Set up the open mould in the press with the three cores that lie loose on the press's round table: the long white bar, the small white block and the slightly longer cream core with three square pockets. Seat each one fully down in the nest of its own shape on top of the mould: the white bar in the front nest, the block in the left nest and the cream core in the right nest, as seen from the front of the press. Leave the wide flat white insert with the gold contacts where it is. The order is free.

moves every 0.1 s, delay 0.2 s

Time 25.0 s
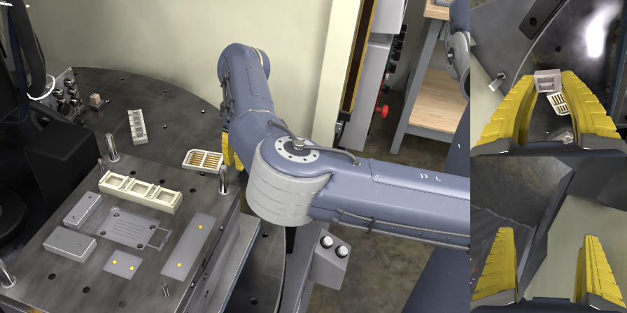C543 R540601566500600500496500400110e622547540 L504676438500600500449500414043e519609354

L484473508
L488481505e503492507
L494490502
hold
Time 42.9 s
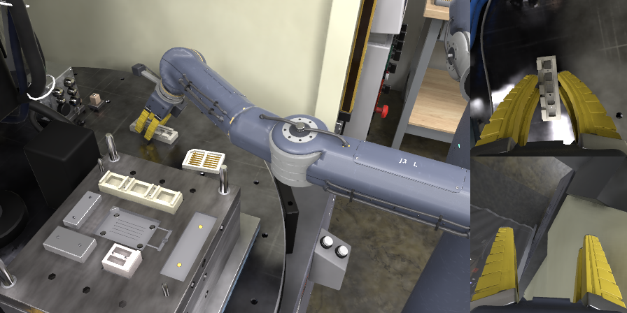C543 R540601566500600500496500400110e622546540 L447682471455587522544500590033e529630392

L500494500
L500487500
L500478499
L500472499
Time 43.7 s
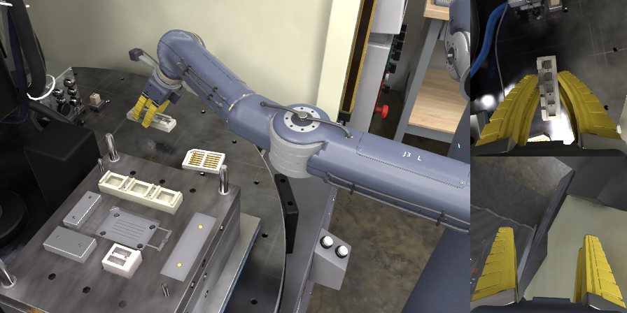C543 R540601566500600500496500400110e622546540 L446670471455587522544500590033e528623391

L500490500
hold
hold
L500500500
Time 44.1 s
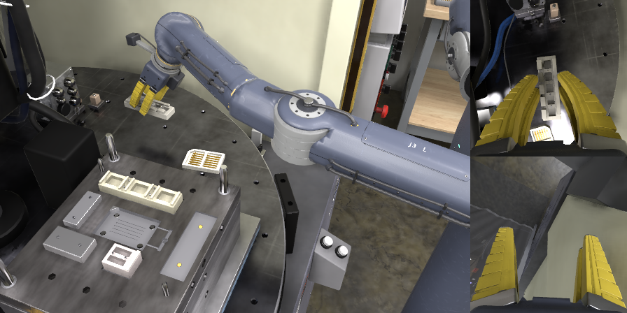C543 R540601566500600500496500400110e622546540 L446662471455587522545500590033e529618393

L500498500
L502489499
L504478498500501500500
L506466495500504500500
L508458492500508500500
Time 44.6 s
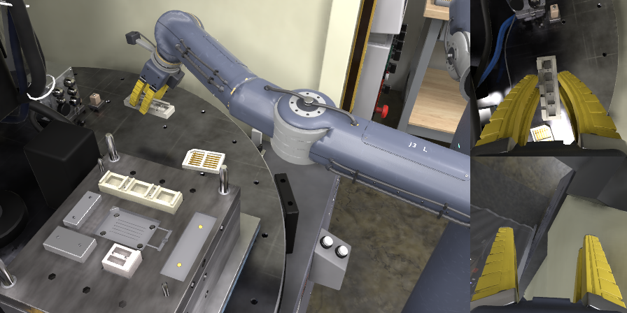C543 R540601566500600500496500400110e622546540 L447660471455587522544500590033e529617392

L510453485500512500500e490478469
L513454479500516499500
L514460472500518499500
L515467466500519499500
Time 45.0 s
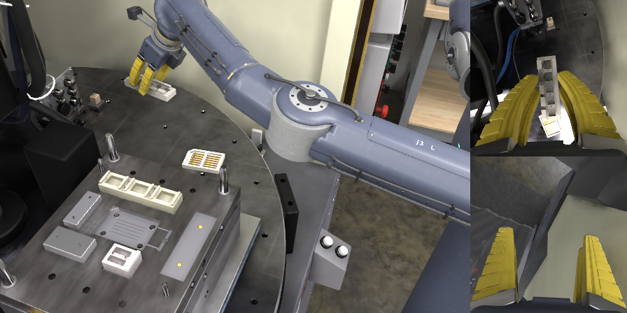C543 R540601566500600500496500400110e622547540 L450643467457586526554501584033e526608383

L515477460500519499500
L513485455500518499500
L514493452500518499500
L515497451500519499500
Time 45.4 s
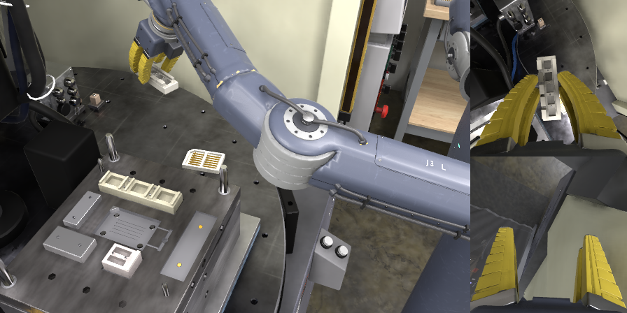C543 R540601566500600500496500400110e623547540 L457629453466586537575501567033e521601361

L514498450500519499500
L513499449500518498500
L514501449500518498500
L515502450500519499500e506509455
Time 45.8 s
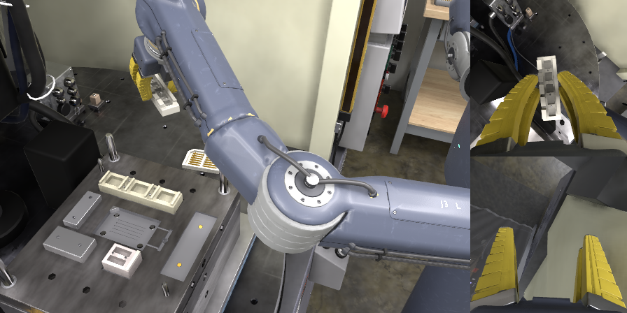C543 R540601566500600500496500400110e623547540 L463626432476586545590501544033e519603336

L515501451500519499500e507508459
L515500451499519499500
L515499450499518499500
L515500449500518499500
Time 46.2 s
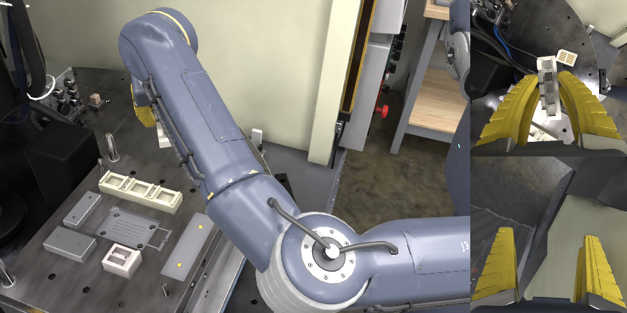C543 R540601566500600500496500400110e623547540 L469627410490586550598501518033e522606316

L515501448500519499500
L514500449499519500500
L514499449499518500500
L514499449500517499500
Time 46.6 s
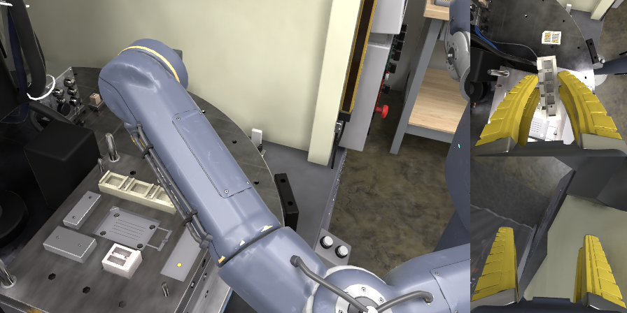C543 R540601566500600500496500400110e623547540 L476626389504586550600501491033e528606299

L512501450500513499500
L511505455499509499500
L509514467499505499500
L506522479
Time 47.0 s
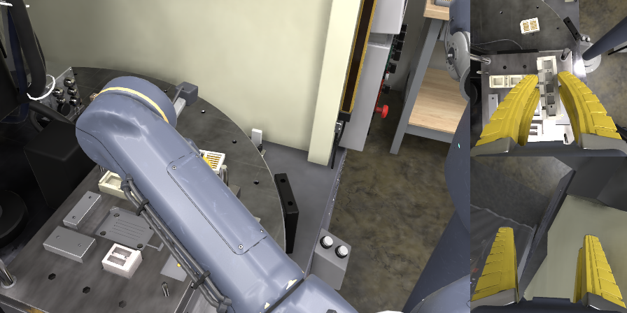C543 R540601566500600500496500400110e623547540 L482626367515586548595501468033e535604286

L503523490500501500500
L501518496
L500511499
L499505500
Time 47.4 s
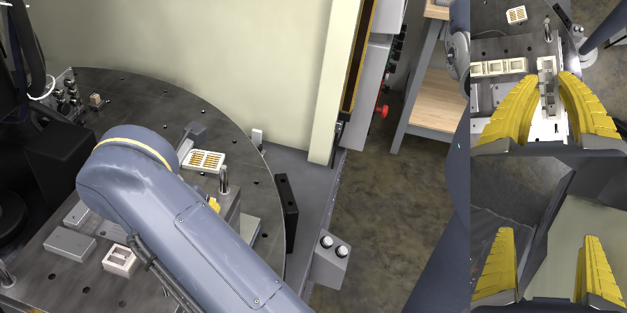C543 R540601566500600500495500400110e623547540 L485634357518586547593500464033e539608278

L500501500
L500500500
hold
hold
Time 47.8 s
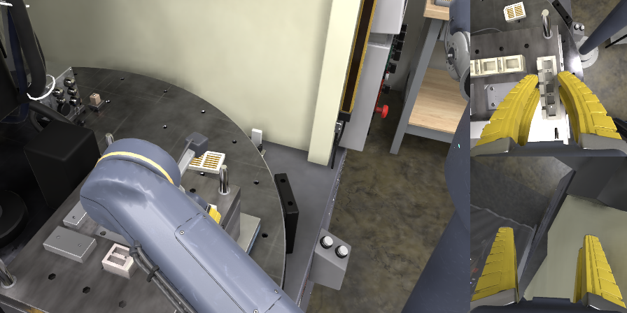C543 R540601566500600500496500400110e622546540 L485637356518586547593501464033e539610278

L499502498
L498505496499501501500
L498506496
L499505499
L500504500
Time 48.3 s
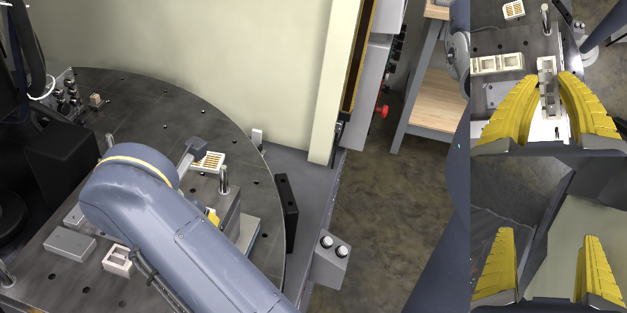C543 R540601566500600500496500400110e622546540 L484639355518587546593501463033e539610277

L500503500
hold
hold
hold
